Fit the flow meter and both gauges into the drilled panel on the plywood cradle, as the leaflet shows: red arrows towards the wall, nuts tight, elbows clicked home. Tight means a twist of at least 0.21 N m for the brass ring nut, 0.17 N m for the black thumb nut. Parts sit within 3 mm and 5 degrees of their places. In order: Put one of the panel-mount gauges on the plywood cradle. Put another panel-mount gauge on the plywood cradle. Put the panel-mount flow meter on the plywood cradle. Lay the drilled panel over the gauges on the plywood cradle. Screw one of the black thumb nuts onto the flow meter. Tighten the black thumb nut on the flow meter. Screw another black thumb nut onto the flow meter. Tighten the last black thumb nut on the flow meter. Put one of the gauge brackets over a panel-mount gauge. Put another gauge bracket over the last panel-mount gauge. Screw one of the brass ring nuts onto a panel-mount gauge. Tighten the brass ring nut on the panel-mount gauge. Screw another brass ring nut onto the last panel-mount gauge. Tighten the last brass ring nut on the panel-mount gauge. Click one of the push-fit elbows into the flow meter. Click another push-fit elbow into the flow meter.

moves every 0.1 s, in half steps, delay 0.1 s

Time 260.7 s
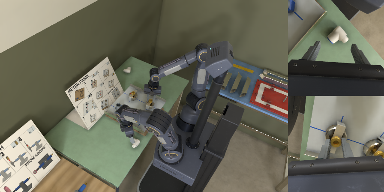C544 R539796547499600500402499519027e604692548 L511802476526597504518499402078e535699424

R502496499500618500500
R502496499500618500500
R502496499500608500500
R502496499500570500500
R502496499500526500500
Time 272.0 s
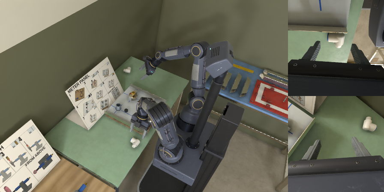C544 R520792615441580511491481598078e601698567 L518802480487597480585500447078e536697431

R471534611486524538500
R470542612485522538500
R472546605484520536500
R477546589485518534500
R483538562489514526500e485558561
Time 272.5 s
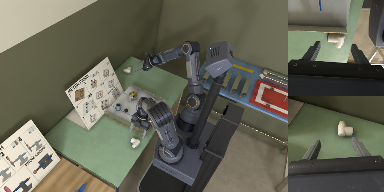C544 R513804643422561515515495599078e595714591 L518802480487597480584500446078e536697431

R490526536493508519500
R493510512497504509500
R498502501
hold
hold
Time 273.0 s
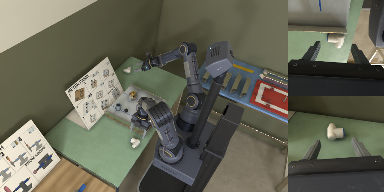C544 R512808648418555516519500598078e594719596 L518802480487597480584500446078e536697431

hold
hold
R499498496
hold
R499498496
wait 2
L500520492
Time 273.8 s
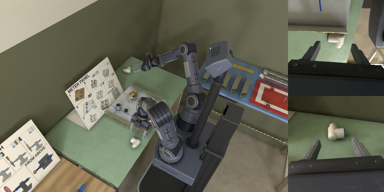C544 R512808648418555516519500598078e594719596 L518802480487597480584500447078e536697431

L496542489
L493558485
L491558486
L493554485
L496544489
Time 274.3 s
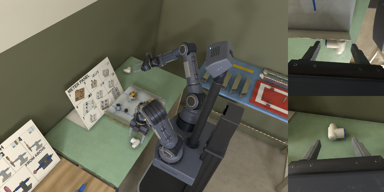C544 R511808648418555516519500598078e594719596 L517814478488597479585499447078e527700438

L500526494
L501508498
hold
L499498498500500500460
L499498498500500500460
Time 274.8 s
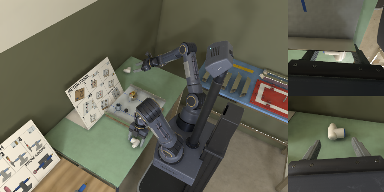C544 R512808648418555516519500598078e594719596 L516819477488597479584500446078e524701440

L501498498501500502460
hold
L502500499500500500460
L500500500500500500490
L499500498500500500490
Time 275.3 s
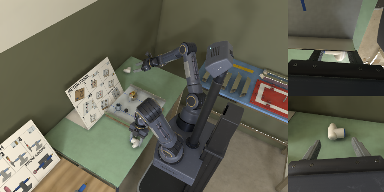C544 R512808648418555516519500598078e594719596 L516819477487597479584500446056e524701440

L499500498500500500490
hold
hold
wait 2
L501472498
L501444498
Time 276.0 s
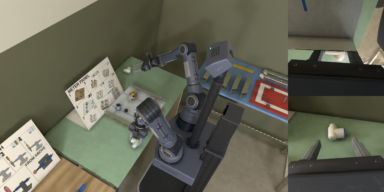C544 R512808648418555516519500598078e594719596 L516819477487597479584499446055e526700439

L502424499
L500422500500504500500
L497440503500520500500
L494462506501540502500
L491470511501558502500
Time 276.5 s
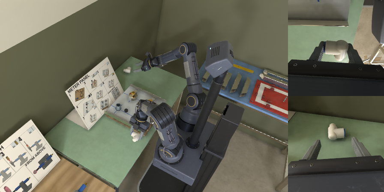C544 R512808648418555516519500598078e594719596 L516801477485597481579500438055e541696428

L488470516499568504500
L486468521496574507500
L484470524495574510500
L485472526493574511500
L484472528491574511500
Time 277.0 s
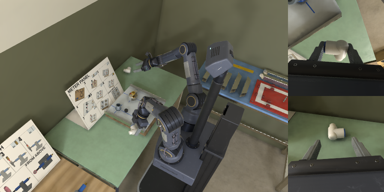C544 R512808648418555516519500598078e594719596 L512794482472596491533501406055e547696424

L484474528488570514500
L482476529486572517500
L480478529485572519500
L480478529483570520500
L482478531480568523500
